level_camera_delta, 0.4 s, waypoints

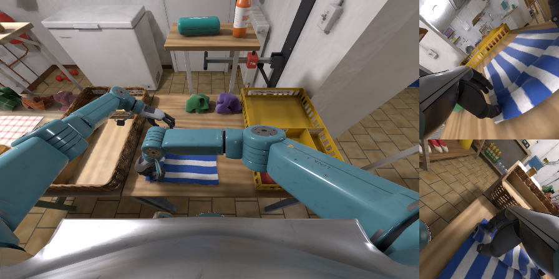R -215 546 191, 18 98 0, -98 18 0, 41, tips 15 19 125, 21 74 125, 4 76 125. L -215 543 418, 21 98 0, -98 21 0, 42, tips 15 -18 124, 21 -75 126, 4 -75 126. Base. Head 0 57. Camera 580, 0 84 54, 100 0 0

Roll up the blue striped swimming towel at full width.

R512499500500500500483t501514497i500490498m500494499 L513500500500500499485t501491499i500506499m500504499 B500500500
